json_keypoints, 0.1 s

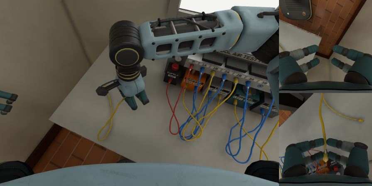R 339 30 208, 1 1 -100, 84 55 1, 1, tips 19 -8 108, 19 10 107, -19 12 107, -19 -12 107. L 304 452 191, 0 0 -100, 0 100 0, 28, tips 19 22 109, 19 -22 109, -19 -22 109, -19 22 109. Base. Head 0 60. Camera 119 2 612, 51 0 -86, 0 -100 0
{"right": {"points": [337.7, 28.8, 327.5, 330.1, 23.9, 207.4, 348.1, 35.6, 207.7], "thumb": [18.7, -8.0, 107.6], "index": [18.6, 9.7, 107.3], "middle": [-18.6, 11.7, 106.9], "ring": [-18.6, -11.7, 106.8]}, "left": {"points": [303.3, 452.7, 311.4, 303.6, 476.6, 191.4, 303.5, 428.3, 191.5], "thumb": [18.5, 22.3, 109.1], "index": [18.6, -22.2, 109.0], "middle": [-18.6, -21.9, 108.8], "ring": [-18.6, 22.1, 109.2]}, "base": [0.0, 0.0, 0.000], "head": [-0.002, 1.040]}

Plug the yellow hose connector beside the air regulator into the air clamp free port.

{"right": {"points": [314.4, 29.4, 341.2, 306.0, 24.5, 221.2, 323.1, 35.2, 221.3], "thumb": [18.7, 0.3, 101.2], "index": [18.6, -4.4, 97.0], "middle": [-18.6, -1.2, 97.3], "ring": [-18.6, 0.9, 97.5]}, "left": {"points": [303.7, 452.8, 311.1, 303.9, 476.8, 191.1, 303.8, 428.1, 191.2], "thumb": [18.6, 22.4, 109.0], "index": [18.6, -21.7, 109.1], "middle": [-18.6, -21.8, 109.0], "ring": [-18.6, 22.0, 108.9]}, "base": [-0.1, 0.0, 0.000]}
